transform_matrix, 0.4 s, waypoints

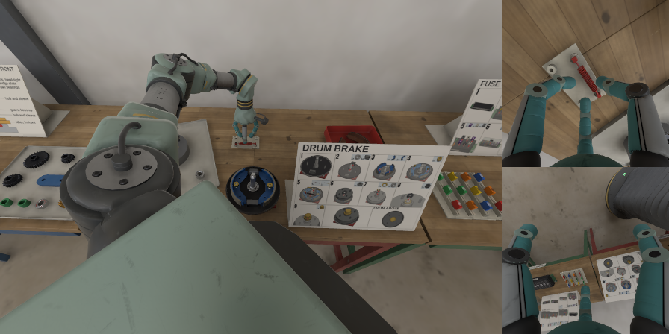R 362 -405 460, 0 0 -100, 0 100 0, 142, tips 0 -82 147, 71 41 147, -71 41 147. L 469 528 53, -8 -7 -99, -70 -70 10, 35, tips 0 26 147, 22 -13 146, -22 -13 146. Base. Head 48 54. Camera 74 55 680, 39 44 -81, 74 -67 0
right matrix: -1.000 0.002 -0.001 0.362 0.002 1.000 0.001 -0.405 0.001 0.001 -1.000 0.460; gripper: 0.142; thumb: 0.000 -0.082 0.147; index: 0.071 0.041 0.147; middle: -0.071 0.041 0.147
left matrix: 0.708 -0.703 -0.075 0.469 -0.707 -0.704 -0.073 0.528 -0.002 0.105 -0.994 0.053; gripper: 0.035; thumb: 0.000 0.026 0.147; index: 0.022 -0.013 0.146; middle: -0.022 -0.013 0.146
base: 0.000 0.000 0.000
head: 0.836 0.942

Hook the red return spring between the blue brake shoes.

right matrix: -1.000 0.002 -0.001 0.363 0.002 1.000 0.000 -0.405 0.001 0.000 -1.000 0.460
left matrix: 0.719 -0.691 -0.075 0.467 -0.695 -0.716 -0.075 0.527 -0.002 0.106 -0.994 0.042; gripper: 0.036
